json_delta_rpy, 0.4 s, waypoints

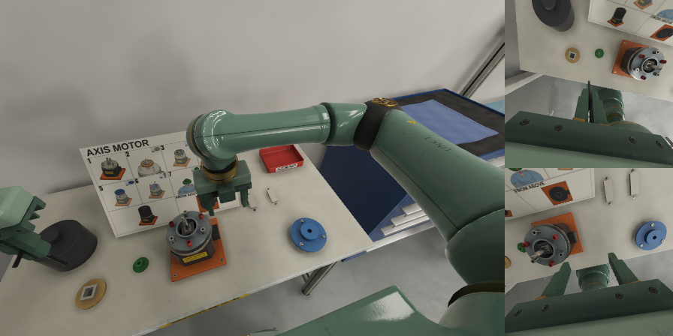R 390 -49 222, 0 -1 -100, -1 -100 1, 70. L 345 268 311, 1 0 -100, 0 -100 0, 4. Base. Camera 120 -25 628, 66 -21 -72, -31 -95 0

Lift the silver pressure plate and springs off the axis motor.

{"right": {"position": {"x": 24.9, "y": 114.6, "z": -0.9}, "rotation": {"roll": 0.5, "pitch": -0.3, "yaw": 0.0}}, "left": {"position": {"x": 0.0, "y": 0.0, "z": 0.2}, "rotation": {"roll": -0.1, "pitch": 0.0, "yaw": 0.0}, "grip": 0.00}, "base": {"forward": 0.1, "left": -0.2, "turn_left": 0.0}}
